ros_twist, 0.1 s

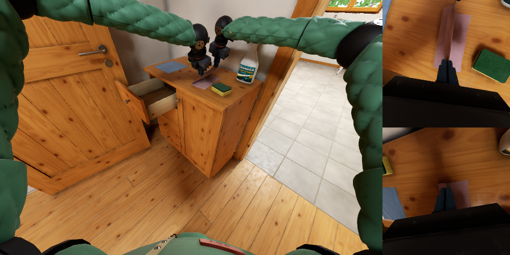R 1003 -142 937, 33 2 -94, -62 -75 -23, 2. L 864 -41 942, 49 -14 -86, -61 -76 -23, 2. Camera 146 0 1220, 72 1 -70, 2 -100 0

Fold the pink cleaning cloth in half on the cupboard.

right_twist: {linear: {x: -0.052, y: -0.060, z: -0.086}, angular: {x: 0.17, y: -0.16, z: 0.00}}
right_gripper: {position: 0.000}
left_twist: {linear: {x: -0.031, y: -0.051, z: -0.105}, angular: {x: 0.17, y: -0.17, z: 0.00}}
left_gripper: {position: 0.000}
